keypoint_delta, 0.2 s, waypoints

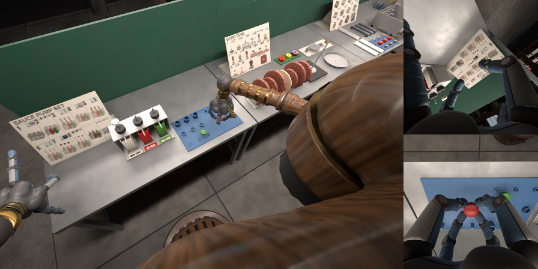R 113 867 642, 0 100 1, -97 0 25, 32, tips 0 -24 178, 26 1 178, 0 28 178, -26 0 178. L -641 691 193, -38 66 65, -86 0 -50, 57, tips 0 39 179, 146 0 158, 0 -38 179, -145 0 158. Base. Camera 1773, 0 86 52, 100 0 0

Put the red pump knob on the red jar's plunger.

R453475493485501503514501496t500510495i484500492m500485493r516500492 L499500500497500498505500503t500500500i500500500m500500500r499500500 B500500500
